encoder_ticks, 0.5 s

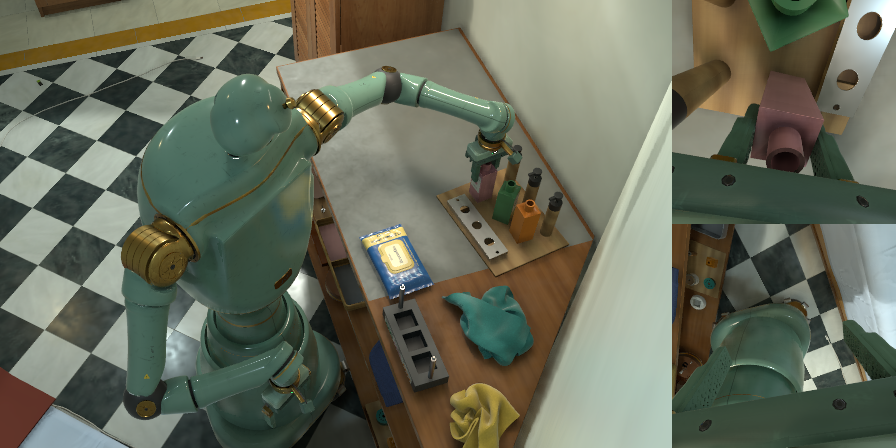R joints 19 36 -53 117 70 -115 96, 301 -170 764, 0 0 -100, 0 -100 0, 110. L joints -15 66 24 89 103 -111 -1, 321 612 899, 0 0 -100, -43 -90 0, 46. Torso joints 353. Base. Camera 873 -654 2423, -39 46 -79, 77 63 -2
2263,2459,1442,3382,2841,739,3142,110,1882,2799,2320,3057,3224,790,2041,46,353,0,0,2048

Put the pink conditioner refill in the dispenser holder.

2263,2459,1442,3381,2840,739,3141,110,1802,2870,2448,3138,3366,680,2171,36,353,0,0,2048
